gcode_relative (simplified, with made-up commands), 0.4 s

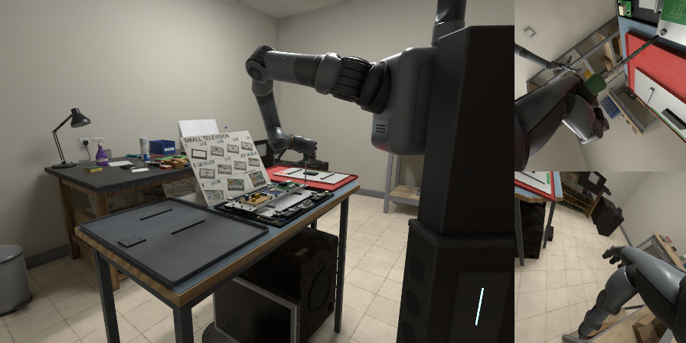R 470 -515 183, 0 0 -100, 98 21 0, 96, tips 17 -26 116, 31 121 114, 6 122 115, -20 122 111. L 604 222 183, 91 -39 -16, 42 89 16, 0, tips 23 -35 94, 25 -44 67, 6 -39 65, -13 -36 59. Base. Camera -684 453 370, 98 2 -22, 1 -100 -1

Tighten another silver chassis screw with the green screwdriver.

T2 G91 G1 X7.3 Y18.2 Z0.7 A-0.1 B0.0 C16.1 S0.0
T2 M100 (middle) 0.0 -2.7 5.6
T2 M100 (ring) 0.0 -2.8 1.8
